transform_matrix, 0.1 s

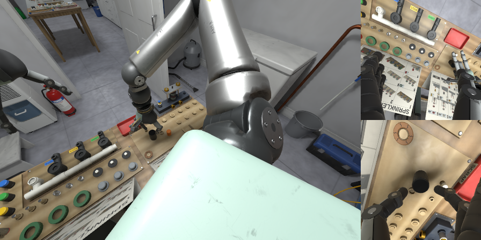R 414 -294 79, 0 0 -100, 98 21 0, 47, tips 0 -33 145, 23 101 131, 0 31 146, -23 103 129. L 556 -68 363, 0 0 -100, 0 -100 0, 126, tips 0 76 145, 23 -74 147, 0 -74 147, -23 -74 147. Camera 96 -66 621, 33 -52 -79, -84 -54 0
right matrix: -0.206 0.979 -0.002 0.414 0.979 0.206 0.003 -0.294 0.004 -0.001 -1.000 0.079; gripper: 0.047; thumb: 0.000 -0.033 0.145; index: 0.023 0.101 0.131; middle: 0.000 0.031 0.146; ring: -0.023 0.103 0.129
left matrix: 1.000 0.000 -0.002 0.556 0.000 -1.000 0.003 -0.068 -0.002 -0.003 -1.000 0.363; gripper: 0.126; thumb: 0.000 0.076 0.145; index: 0.023 -0.074 0.147; middle: 0.000 -0.074 0.147; ring: -0.023 -0.074 0.147

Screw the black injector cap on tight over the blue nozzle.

right matrix: -0.206 0.979 -0.002 0.415 0.979 0.206 0.003 -0.293 0.004 -0.001 -1.000 0.076; gripper: 0.044; thumb: 0.000 -0.031 0.145; index: 0.023 0.103 0.129; middle: 0.000 0.029 0.146
left matrix: 1.000 -0.001 -0.003 0.556 -0.001 -1.000 0.003 -0.067 -0.003 -0.003 -1.000 0.363
